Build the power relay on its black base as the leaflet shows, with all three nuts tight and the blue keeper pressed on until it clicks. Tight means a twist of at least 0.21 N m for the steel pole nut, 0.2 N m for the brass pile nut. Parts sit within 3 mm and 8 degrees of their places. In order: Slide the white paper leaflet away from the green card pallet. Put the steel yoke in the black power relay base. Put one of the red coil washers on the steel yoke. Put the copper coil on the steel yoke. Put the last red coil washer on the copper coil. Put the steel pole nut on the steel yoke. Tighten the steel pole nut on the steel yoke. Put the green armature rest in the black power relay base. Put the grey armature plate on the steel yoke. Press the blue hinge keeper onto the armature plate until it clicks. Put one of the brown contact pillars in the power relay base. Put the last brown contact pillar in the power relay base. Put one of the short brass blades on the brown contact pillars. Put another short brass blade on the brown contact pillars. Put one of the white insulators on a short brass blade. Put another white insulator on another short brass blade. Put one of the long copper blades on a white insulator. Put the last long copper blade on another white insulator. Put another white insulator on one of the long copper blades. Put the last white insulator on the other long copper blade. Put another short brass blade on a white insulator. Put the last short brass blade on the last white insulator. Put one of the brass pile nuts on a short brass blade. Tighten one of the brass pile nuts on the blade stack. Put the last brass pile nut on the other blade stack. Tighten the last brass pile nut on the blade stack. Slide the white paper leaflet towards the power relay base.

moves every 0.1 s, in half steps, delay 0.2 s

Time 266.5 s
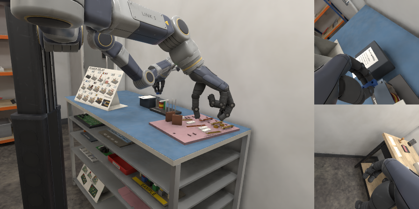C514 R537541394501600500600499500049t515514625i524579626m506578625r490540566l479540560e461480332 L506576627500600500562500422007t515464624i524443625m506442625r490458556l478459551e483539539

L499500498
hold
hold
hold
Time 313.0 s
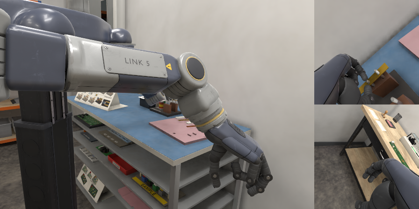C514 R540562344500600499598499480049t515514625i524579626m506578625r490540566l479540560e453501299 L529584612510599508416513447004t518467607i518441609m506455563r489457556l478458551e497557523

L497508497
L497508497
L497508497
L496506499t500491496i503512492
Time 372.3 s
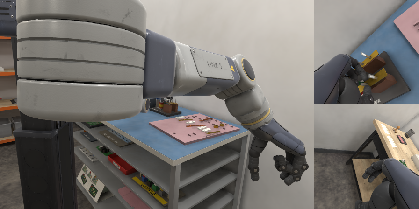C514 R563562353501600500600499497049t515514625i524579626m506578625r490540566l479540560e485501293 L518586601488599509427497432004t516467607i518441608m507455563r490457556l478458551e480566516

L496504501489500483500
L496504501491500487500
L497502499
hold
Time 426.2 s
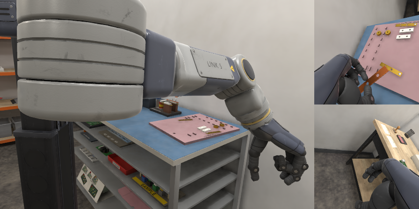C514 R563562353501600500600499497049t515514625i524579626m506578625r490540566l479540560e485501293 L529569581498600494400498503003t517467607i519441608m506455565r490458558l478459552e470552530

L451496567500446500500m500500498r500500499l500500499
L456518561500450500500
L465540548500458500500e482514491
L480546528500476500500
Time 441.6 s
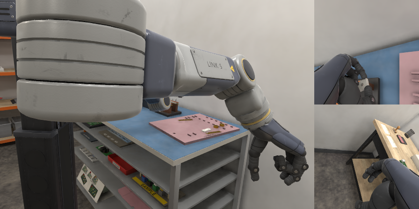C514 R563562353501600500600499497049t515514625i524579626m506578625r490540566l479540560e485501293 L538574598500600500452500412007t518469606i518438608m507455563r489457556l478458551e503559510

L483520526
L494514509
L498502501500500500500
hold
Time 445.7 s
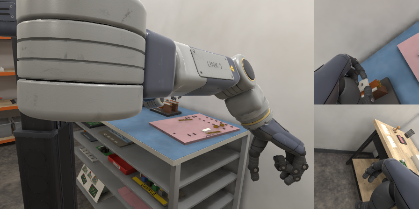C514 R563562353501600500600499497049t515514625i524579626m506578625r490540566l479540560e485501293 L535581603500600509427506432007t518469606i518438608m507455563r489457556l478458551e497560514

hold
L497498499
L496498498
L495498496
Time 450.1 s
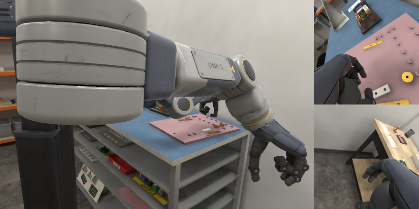C514 R563562352501600500600499497049t515514625i524579626m506578625r490540566l479540560e485501293 L570588520499600501574501432013t517473606i518433608m507457574r490460566l479461559e524554463

L497512499
hold
hold
hold
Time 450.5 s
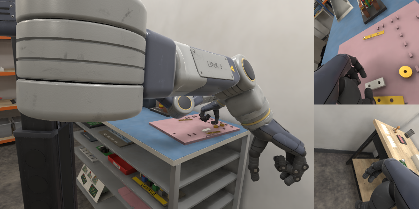C514 R563562352501600500600499497049t515514625i524579626m506578625r490540566l479540560e485501293 L570592520500600500577500436013t517473606i518433608m507457574r490460566l479461559e524554463

L498500501
L499502503500498500500
L501514509500492500500
L503526515500488500500
L503536515499488498500
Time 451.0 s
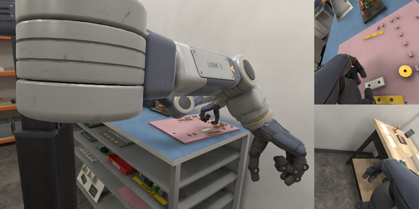C514 R563562352501600500600499497049t515514625i524579626m506578625r490540566l479540560e485501293 L571593520500600500578500437013t517473606i518433608m507457574r490460566l479461559e525553464

L501540512499490498500
L500534507500494500500
L498524501
L497512499
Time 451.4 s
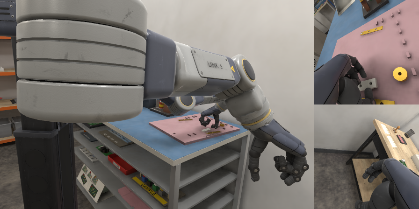C514 R563562352501600500600499497049t515514625i524579626m506578625r490540566l479540560e485501293 L572601523500600500583500444013t517473606i518433608m507457574r490460566l479461559e526551469

L497504499
hold
hold
hold
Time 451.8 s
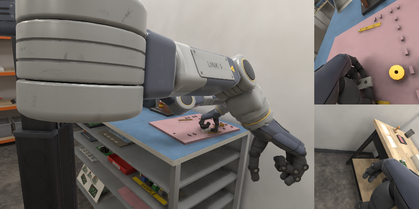C514 R563562352501600500600499497049t515514625i524579626m506578625r490540566l479540560e485501293 L572603523500600500583500444013t517473606i518434608m507457574r490460566l479461559e526552469

hold
L497500502
Li499500500
hold
L498500501
hold
Lt500496500i500504500
Lt500495500i500505500
hold
Lt500501500i500501500
L498502501t500500499i500502499
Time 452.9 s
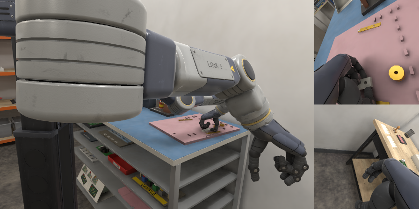C514 R563562352501600500600499497049t515514625i524579626m506578625r490540566l479540560e485501293 L572603523500600500583500444008t517470606i518437608m507457574r490460566l479461559e526552469

Lt501497498i501504498m500500497r500500497l500500498
Lt501495498i501505498
L497502499m500500497r500500497l501500497
Lt500495498i501506498m500500497r500500497l501499497
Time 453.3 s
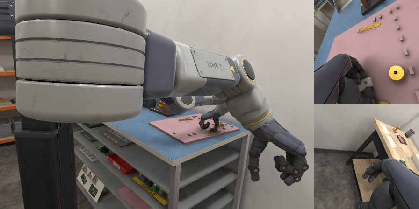C514 R563562352501600500600499497049t515514625i524579626m506578625r490540566l479540560e485501293 L572604523500600500583500444008t518470606i518437607m507457572r490460565l479461558e526552469

Lm500500497r500500497
Lm500500497l500500498
Lm500500497r500500497l500500498
hold
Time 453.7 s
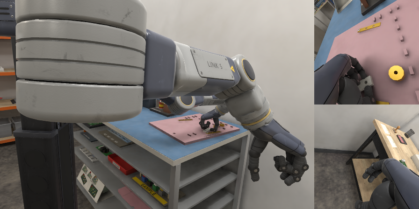C514 R563562352501600500600499497049t515514625i524579626m506578625r490540566l479540560e485501293 L572604523500600500583500444007t519469606i518437607m507457569r490460561l479460555e526552469

Lm500500497r500499497l500499498
L497504499
hold
Lm500499498r500499499l500499499
L498496501
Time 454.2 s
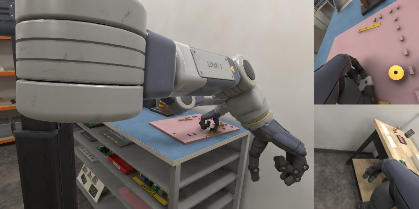C514 R563562352501600500600499497049t515514625i524579626m506578625r490540566l479540560e485501293 L572604523500600500583500444007t519469606i518437607m507457564r490459557l479459552e526552469

L497480502500502500500
L493462504500506500500t499496498i501507497m500499499r499499499l500499499
L486444514500520500500
L477432530500532500500
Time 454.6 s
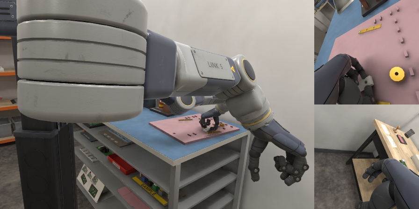C514 R563562352500600500600500497049t515514625i524579626m506578625r490540566l479540560e485501293 L572600523500600500581500442007t519469606i518437608m507455563r490458557l478458552e526552468

L468438546500540500500
L460450558500546500500
L454462567500548500500
L449470571500550500500
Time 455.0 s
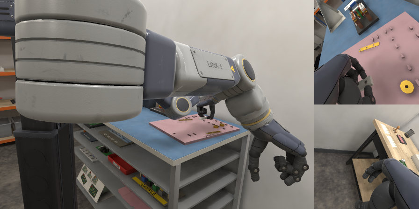C514 R563562352501600500600499497049t515514625i524579626m506578625r490540566l479540560e485501293 L565586533500600500561500421008t518469606i518437608m507455562r490458556l478458551e521559467

L450476570500552500500
L454480567501552502500
L453482566501552502500
L451482564500552500500
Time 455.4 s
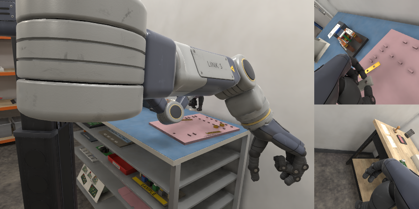C514 R563562352501600500600499497049t515514625i524579626m506578625r490540566l479540560e485501293 L555581548500600500526500403008t518469606i518437608m507455562r490458556l478458551e514566472

L450482565500552500500
L451480567500552500500
L449478568502552499500
L449476568502552499500
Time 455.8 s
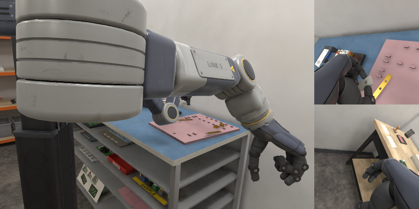C514 R563562352501600500600499497049t515514625i524579626m506578625r490540566l479540560e485501293 L545577563499600499486499401008t518469606i518437608m507455562r490458556l478458551e510568480

L449476568502552499500
L449476571500552500500
L448482573500550500500e496460580
L448488573502546499500
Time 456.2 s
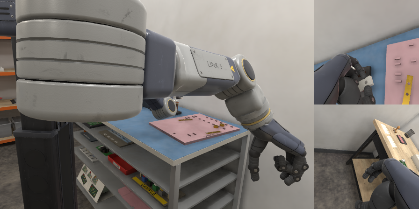C514 R563562352501600500600499497049t515514625i524579626m506578625r490540566l479540560e485501293 L534571579500600500449500414008t518469606i518437608m507455562r490458556l478458551e509563495

L451502567502540499500
L457518558500532500500
L471528536502518499500
L486528514
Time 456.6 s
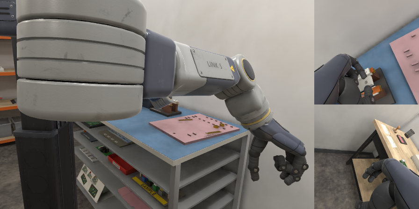C514 R563562353501600500600499497049t515514625i524579626m506578625r490540566l479540560e485501293 L524572594500600500425499434008t518469606i518437608m507455562r490458556l478458551e505555512

L494516502
hold
hold
hold
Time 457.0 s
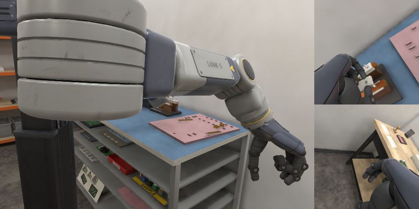C514 R563562353501600500600499497049t515514625i524579626m506578625r490540566l479540560e485501293 L522576596500600500423500436008t518469606i518437608m507455562r490458556l478458551e503556512

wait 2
Lt498496499r500499499
hold
L498498497
hold
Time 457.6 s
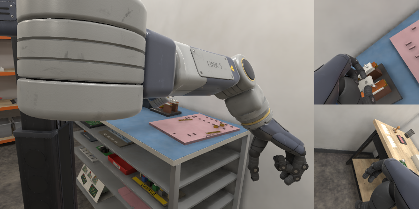C514 R563562353501600499600499497049t515514625i524579626m506578625r490540566l479540560e485501293 L522576596500600501424501436008t518469606i518437608m507455562r490457556l478458551e503556512

L499498498
hold
L499498498500498500500
L498500497501492497500
L496504498504488495500
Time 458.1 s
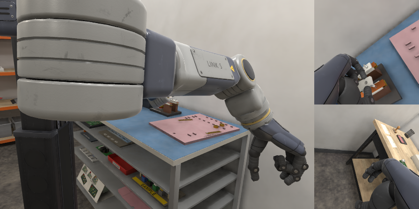C514 R563562353501600499600499497049t515514625i524579626m506578625r490540566l479540560e485501293 L523576596500600500424500435008t517469606i518438608m507455562r490457556l478458551e503556512

L496504498504486495500
L498504497502488496500
L499504498
L497504499
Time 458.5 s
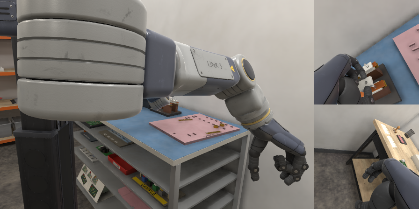C514 R563562353501600500600499497049t515514625i524579626m506578625r490540566l479540560e485501293 L523577595503600502430504429008t517469606i518438608m507455562r490457556l478458551e504559509

hold
hold
hold
hold
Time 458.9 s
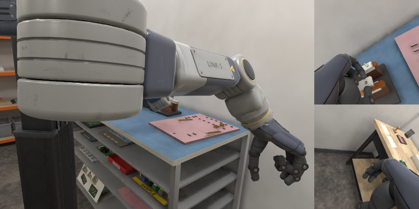C514 R563562353501600500600499497049t515514625i524579626m506578625r490540566l479540560e485501293 L523578595504600503431504428008t517469606i518438608m507455562r490457556l478458551e503559508

L497502499503498501500
L497504499
L497504499t501496498
L500502500
hold
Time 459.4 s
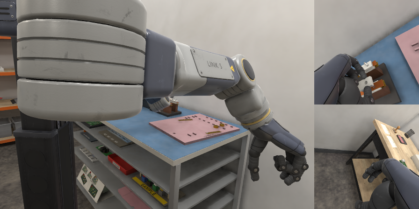C514 R563562353501600500600499497049t515514625i524579626m506578625r490540566l479540560e485501293 L522579596503600504431505427008t517469606i518438608m507455562r490457556l478458551e503560507

L497500499
L496500501
L494500499
hold
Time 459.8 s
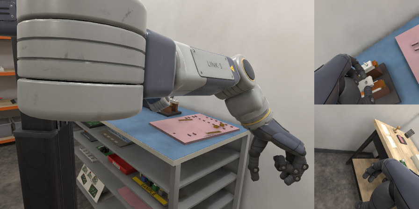C514 R563562353501600500600499497049t515514625i524579626m506578625r490540566l479540560e485501293 L522579596503600504431505427008t518469606i518438608m507455562r490457556l478458551e503560507

L498500497
L501500497
hold
L499500498
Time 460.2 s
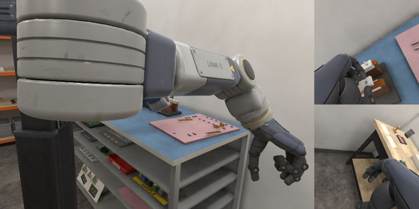C514 R563562353501600500600499497049t515514625i524579626m506578625r490540566l479540560e485501293 L522580596503600504431505427008t518469606i518438608m507455562r490457556l478458551e503561507

L497502499
L497504499
L497504499
L500502500
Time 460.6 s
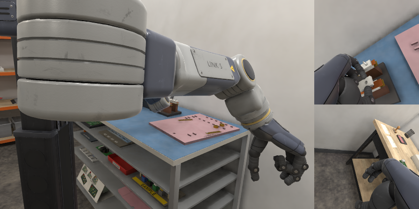C514 R563562353501600500600499497049t515514625i524579626m506578625r490540566l479540560e485501293 L522580596503600504431505427008t518469606i518438608m507455562r490457556l478458551e503561507

L500502500
L497500499
L496500498
L495500496
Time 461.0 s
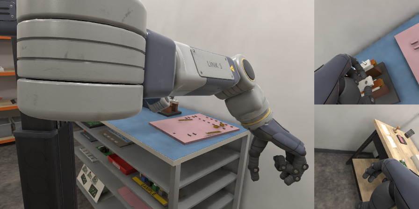C514 R563562353501600500600499497049t515514625i524579626m506578625r490540566l479540560e485501293 L522581596503600504431505427008t518469606i518438608m507455562r490457556l478458551e503561507

L496500498
L498500501
L498502501
L499506498
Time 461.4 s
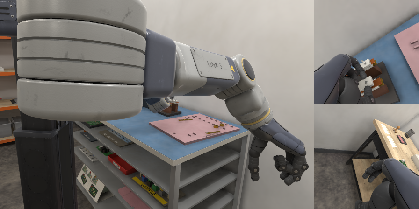C514 R563562353501600500600499497049t515514625i524579626m506578625r490540566l479540560e485501293 L522581596503600504431505427008t518469606i518438608m507455562r490457556l478458551e503561507

L499510498
L499510498
L498510497
L499510498
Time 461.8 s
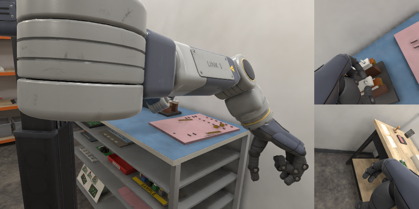C514 R563562353501600500600499497049t515514625i524579626m506578625r490540566l479540560e485501293 L522583596503600504431505427008t518469606i518438608m507455562r490457556l478458551e502562506

L499508498
hold
Lt500494498i501506498
Lt501494498
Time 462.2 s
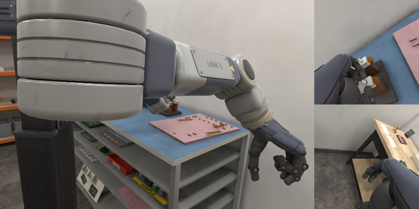C514 R563562353501600500600499497049t515514625i524579626m506578625r490540566l479540560e485501293 L522585596503600504431505427007t517468606i518439607m507455562r490457555l478458551e502563506

hold
Li501507498
Lt501494498
Lt500497499i500503499
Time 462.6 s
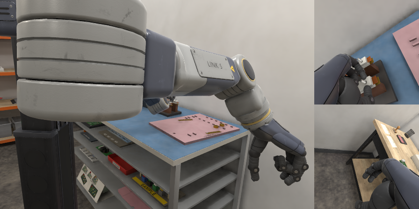C514 R563562353501600500600499497049t515514625i524579626m506578625r490540566l479540560e485501293 L522585595503600504431505427005t517467606i518440607m507455562r490457555l478458551e502563505

L497498499t500500499i500500499
Lt500502500i500499499
Lt500503501i500498499
Lt500504500i500497499
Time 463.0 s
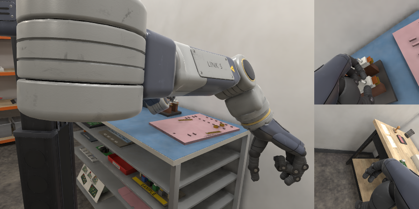C514 R563562353501600500600499497049t515514625i524579626m506578625r490540566l479540560e485501293 L522585595503600504431505427007t517468606i518438608m507455562r490457555l478458551e502563506

Lt500503500
L497498499t500503499i500498500
Lt500501500m500501503r500502502l500501502
Li499499501m500502507r500501503l500501503
